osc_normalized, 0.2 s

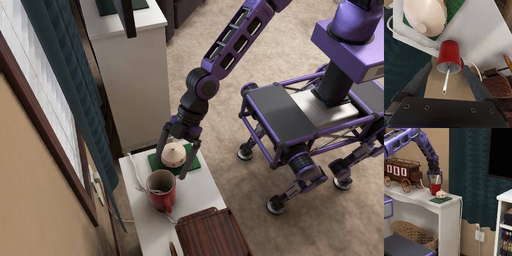R 755 244 116, 49 32 -81, -54 84 0, 80. Camera 858 697 825, -22 -60 -76, -94 34 0

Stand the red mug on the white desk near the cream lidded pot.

[0.015, 0.026, -0.014, 0.006, -0.014, 0.026, -1.00]
